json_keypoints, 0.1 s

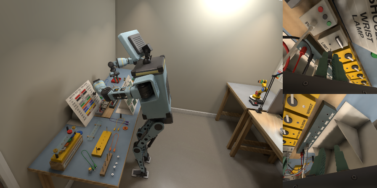R 432 -362 188, -48 36 -80, -68 -73 8, 21. L 485 -99 100, -24 -23 -94, 74 -67 -2, 11. Base. Camera -75 1257 995, 11 -86 -49, -98 -17 8
{"right": {"points": [489.7, -405.2, 283.3, 445.5, -346.7, 186.2, 417.6, -376.5, 189.5]}, "left": {"points": [513.8, -70.7, 212.5, 496.1, -109.2, 99.2, 473.1, -88.4, 99.9]}, "base": [0.0, 0.0, 0.000]}

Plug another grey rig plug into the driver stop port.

{"right": {"points": [489.7, -405.2, 283.3, 445.5, -346.6, 186.2, 417.6, -376.5, 189.5]}, "left": {"points": [513.9, -69.7, 211.3, 492.1, -104.6, 98.2, 477.3, -91.1, 98.7]}, "base": [-0.1, 0.1, 0.000]}
